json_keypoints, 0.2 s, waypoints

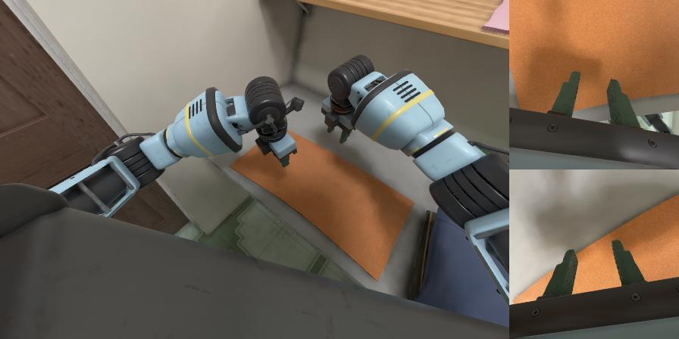R 663 -136 893, 20 -21 -96, -73 -69 0, 45. L 517 25 900, 20 -22 -95, -73 -68 1, 36. Base. Head 14 55. Camera 181 17 1308, 56 14 -82, 24 -97 0
{"right": {"points": [639.2, -110.4, 1007.3, 686.8, -113.5, 892.4, 639.4, -158.4, 892.6]}, "left": {"points": [492.8, 51.4, 1014.7, 496.6, 5.4, 900.4, 537.4, 43.6, 900.1]}, "base": [0.0, 0.0, 0.000], "head": [0.245, 0.960]}

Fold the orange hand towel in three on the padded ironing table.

{"right": {"points": [638.9, -109.8, 1007.5, 686.6, -112.9, 892.8, 639.2, -157.8, 892.8]}, "left": {"points": [492.8, 51.6, 1014.6, 496.6, 5.7, 900.3, 537.4, 43.8, 899.9]}, "base": [7.9, -7.9, 0.114]}
